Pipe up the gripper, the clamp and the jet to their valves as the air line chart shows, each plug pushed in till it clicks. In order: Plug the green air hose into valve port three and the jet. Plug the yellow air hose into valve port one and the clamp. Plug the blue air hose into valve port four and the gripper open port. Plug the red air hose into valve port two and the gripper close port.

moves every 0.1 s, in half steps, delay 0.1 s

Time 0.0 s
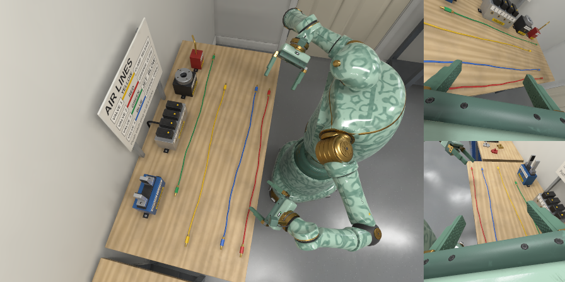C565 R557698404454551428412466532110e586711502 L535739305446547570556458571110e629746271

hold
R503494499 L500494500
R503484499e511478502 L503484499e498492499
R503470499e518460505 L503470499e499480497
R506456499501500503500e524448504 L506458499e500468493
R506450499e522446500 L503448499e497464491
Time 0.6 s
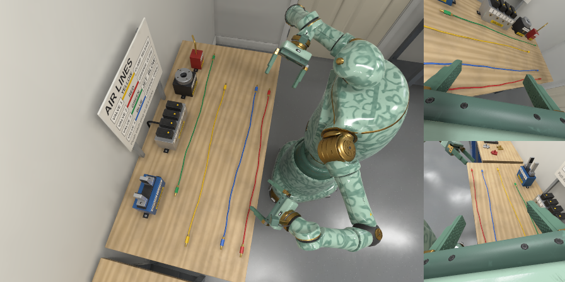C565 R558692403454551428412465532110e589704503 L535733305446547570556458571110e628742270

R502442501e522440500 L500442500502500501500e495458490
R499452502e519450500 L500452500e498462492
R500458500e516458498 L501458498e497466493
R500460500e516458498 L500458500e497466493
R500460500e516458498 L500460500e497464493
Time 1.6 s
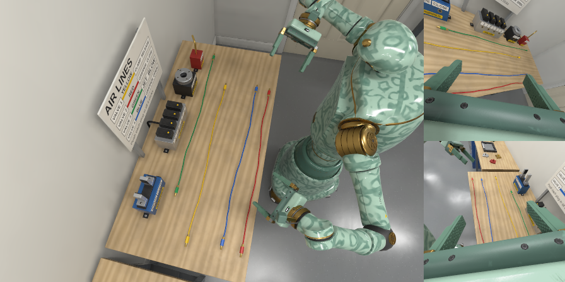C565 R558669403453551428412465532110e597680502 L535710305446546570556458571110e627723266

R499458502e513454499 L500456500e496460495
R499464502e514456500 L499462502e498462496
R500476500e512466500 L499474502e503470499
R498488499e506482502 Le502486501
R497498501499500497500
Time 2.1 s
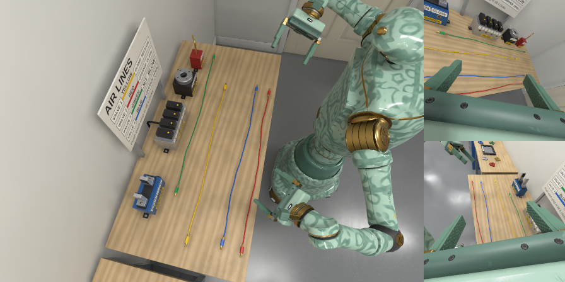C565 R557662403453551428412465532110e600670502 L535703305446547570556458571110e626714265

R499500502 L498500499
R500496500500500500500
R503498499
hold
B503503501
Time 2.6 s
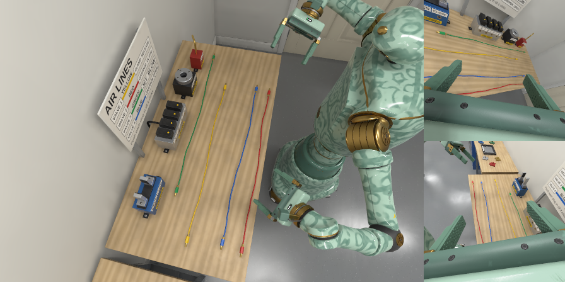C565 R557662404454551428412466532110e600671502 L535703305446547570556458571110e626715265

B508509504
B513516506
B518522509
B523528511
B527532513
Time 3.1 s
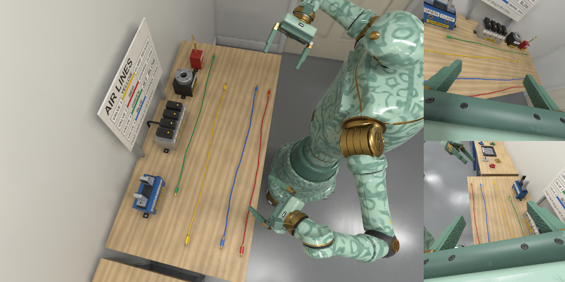C565 R547662396456551427411465530110e587671495 L527703296444547568554458573110e619715259

B530535514
B532537515
B532538515
B531537514
B529535514
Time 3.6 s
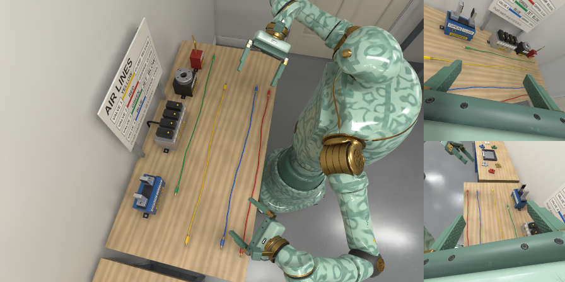C565 R524662378460552424409466525110e560671480 L509703278441547566550458576110e604715245

B526531512
B522526510
B517520508
B511513506
hold
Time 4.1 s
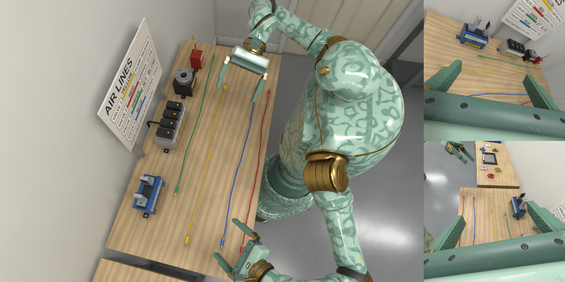C565 R510662365462552423409466522110e543670469 L499703265439547564548458577110e595715236

hold
hold
hold
hold
hold
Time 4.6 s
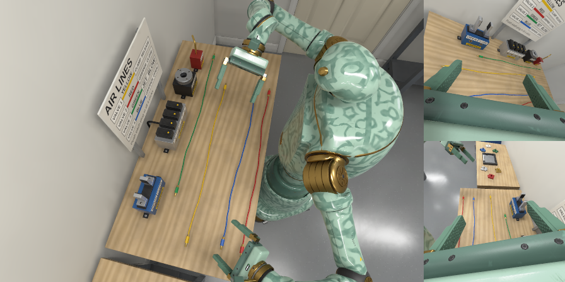C565 R511662365462552423409466522110e543671468 L499703265439547563547458577110e595715236

hold
R502510523501504498460 L479496510507506497460
R498522547503506499460 L452496519514512493460
R496532569502510497460 L428496534520518487460
R496538581500510496470 L415496547524518482460
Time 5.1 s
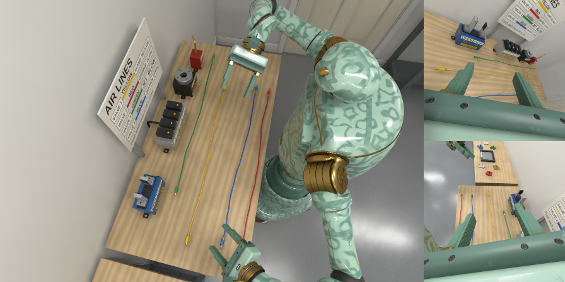C565 R511666374459553425409466525058e548674475 L491702268446544572551449569068e585711232

R497540589502512494500 L413502561526514481500
R499540594500512493500 L418512568529508481500
R501540594497512493500 L429524573532500480500
R501540594495512492500 L442532575532492480500
R504540593494512491500 L460536569532486483500e478506505
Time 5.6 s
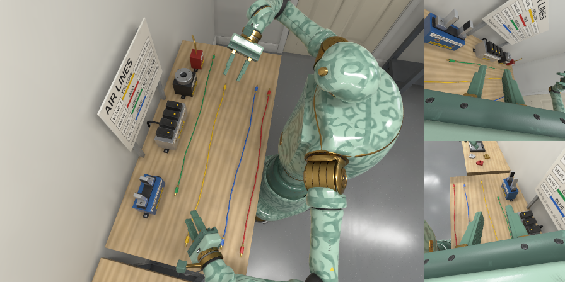C565 R510677397455554429411472536040e566684490 L471707286458532585542424550030e565704230

R506540594493514493500 L473538561533482486500e493520507
R507542593493514493500 L482538553533480486500
R510542592492516495500 L487538546531478485500
R508544591489518495500 L487538542531476485500
R509546589489520495500 L487538539530476483500
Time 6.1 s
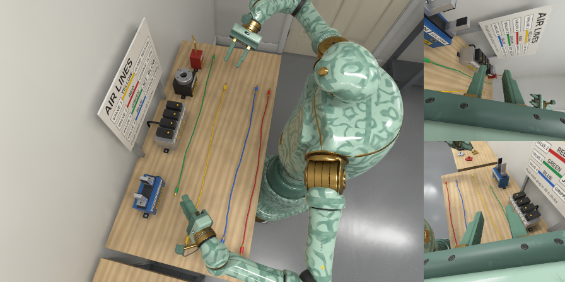C565 R512688421448551431416480550040e593689499 L465718300446515583523408532030e564711232

R509550589489524498500 L484540535528474482500
R509554586488528500500 L481544533528474482500
R506556583487530499500 L480546535526474481500
R502554578486532500500 L480548539525474480500
R499552571486532500500 L477554550524474477500
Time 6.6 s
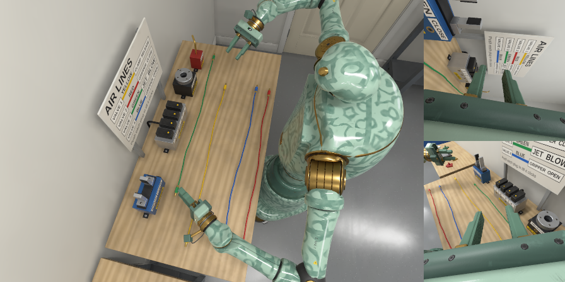C565 R513701443433544441430489571040e618681499 L460729309430507571502401512030e563720237

R499552564486532500500 L477558561522476476500
R499552561486532503500 L479556577521480475500
R498550558488534504500 L482556591517484473500
R498550556487534501500 L490554601512492470500
R498550551487534501500 L498552603504498467500
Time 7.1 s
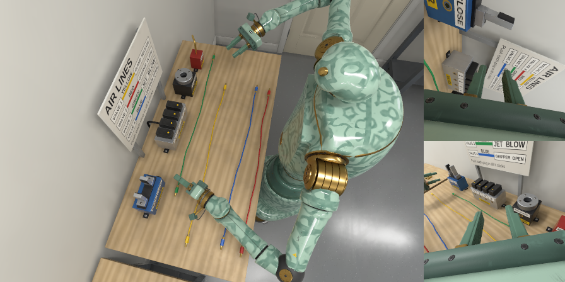C565 R512715459417536458454498589040e625676497 L455744329422513561479403494030e546723244

R497552548487534501500 L504550598497504465500
R498552547487532501500 L506548587491506463500
R497552546489532502500 L501544565485504464500
R496554543489532502500 L497538546480500465500
R496558540487534501500 L492530523474498467500
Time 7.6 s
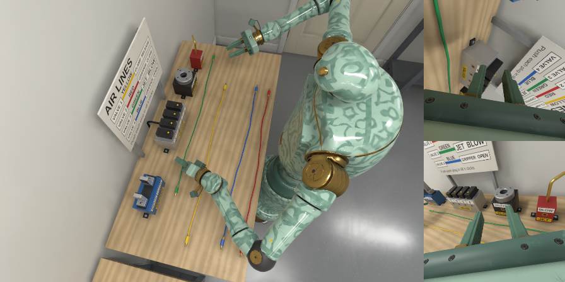C565 R510728471407530481482509598040e626683497 L455757348431542559450414503030e526717254

R496558540488534500500 L492524509472496470500
R494556539490534501500 L493518500470494473500
R492554538490534501500 L495514497469494475500
R489552538491536499500 L497510493466494476500
R488552537492536497500 L498508489465494477500
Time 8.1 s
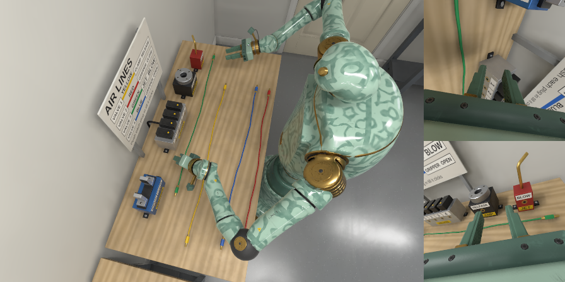C565 R508742482405529507513519597040e617687499 L453762348442571540431431522030e514707262

R486548536493536496500 L500506486465496480500
R486544536494536494500 L504506483464496482500
R483540537494536494500 L506508483463496483500
R483538537495534492500e443516499 L505510482461496482500
R483534534496534488500 L504510483463496483500
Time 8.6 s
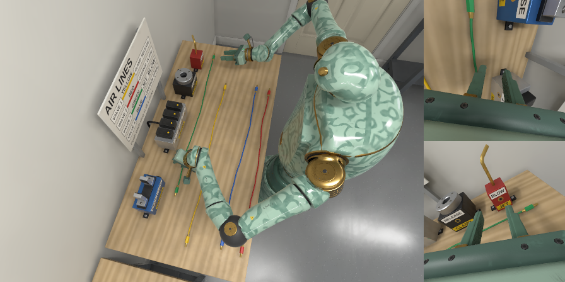C565 R503754492413535534543523587040e604693499 L453764343454588511420453539030e506701272

R481528533497534486500 L505510482462494485500
R483528530495534485500 L503512481462494485500
R485528526494532484500 L502514482461494487500
R485528524495532482500 L502516482462494489500
R486526522495532482500 L499516483460492491500
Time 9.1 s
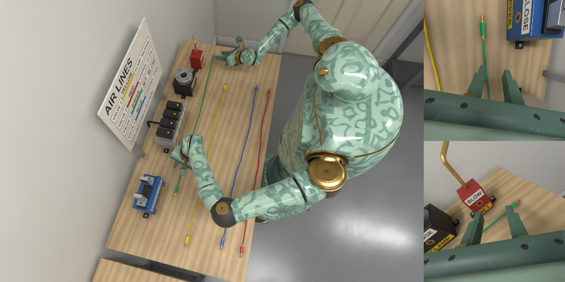C565 R499762500432547555569518570040e590697497 L454767338465591478414478547030e501699286

R486526517495530482500 L499518483461490494500
R489526514493530481500 L500518486462490497500
R490526512495532482500 L501520487461488498500
R492528512496532483500 L500520488461488501500
R495528508498530484500 L501520491463488505500
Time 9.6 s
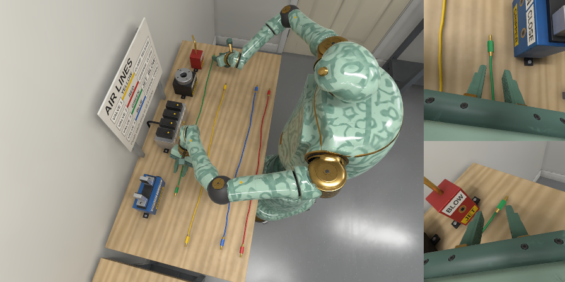C565 R496770504458559568588509547040e576701492 L453772334471578445410497543030e499702305

R496524507500528486500e449514472 L503516492467488507500
R500520504502522489500e455512473 L503512495473490509500
R500514504503518492500 L502508497478492508500
R502508501502510497500 L503504499487496506500
hold
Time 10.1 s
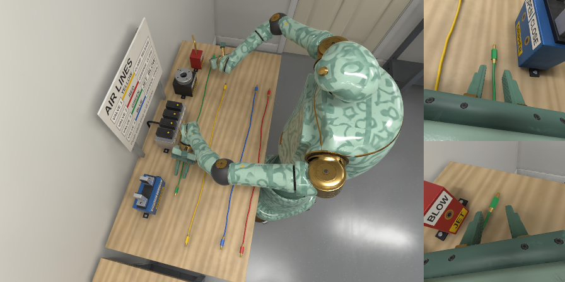C565 R495775505476562575595500530040e566704486 L453774334472562427407500536030e502707319

hold
hold
hold
R494502517500506500500 L492504478500500500497
R486506534500512500500 L485508457500498500497
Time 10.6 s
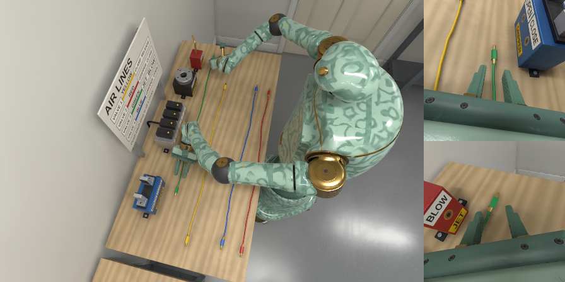C565 R495775506477562575596500529040e565704486 L453775332472562427407500536028e502707318

R483514541500516500500 L479516441500496500500
R485520538500514500500 L479522441502496501500
R490524527500508500500 L484524454
R496522514 L491524473
R500518504 L498522489
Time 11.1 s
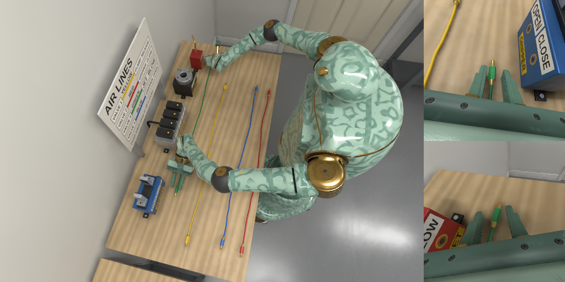C565 R491781514485562577598500520040e560708481 L448780320473562426406500534027e502710311

R501512503 L500516496
R500506500 L500508500500500500500
hold
hold
hold
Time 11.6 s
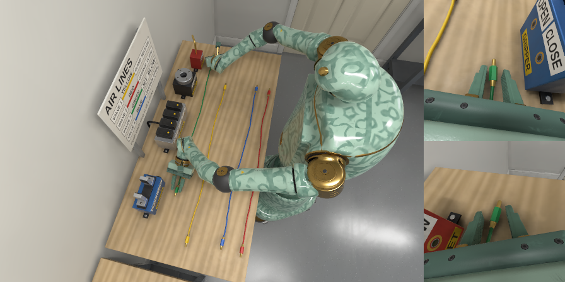C565 R492782515484562577598500520040e560709480 L448783320473562426406500534027e503711313

R500502500500500500460 L501498498500500500473
hold
hold
hold
R503498502 L501494498
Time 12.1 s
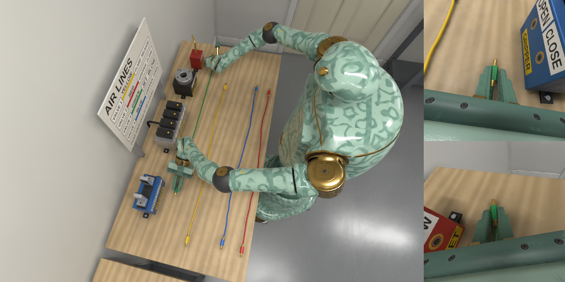C565 R491782514484561577598500520014e560709480 L448783320473562426406500534014e503711312

R510484499 L508474498
R514466497500498500500 L516448501500502500500
R515454495500490500500 L522426510500512500500
R514456493500480500500 L527420520498524499500
R510458492500474500500 L527424532497532501500
